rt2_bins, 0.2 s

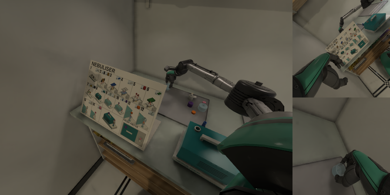R 620 -551 885, 0 1 -100, 96 -27 0, 22, tips 15 21 124, 16 72 125, 6 44 66, -9 40 58, -21 41 53. L 494 194 1178, -2 1 -100, -31 95 1, 38, tips 15 -20 124, 24 -73 125, 6 -73 125, -10 -40 66, -22 -39 59. Base. Head -31 33. Camera 132 -46 1308, 65 -43 -63, -50 -86 6

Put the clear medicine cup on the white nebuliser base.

0 127 128 156 127 129 128 235 128 128 128 128 128 128 128 128 127 128 129 127 128 128 127 128 128 128 128 128 128 154 128 128 128 128 128 128 128 128 128 128 128 128 128 128 128 128 128 128 128 128
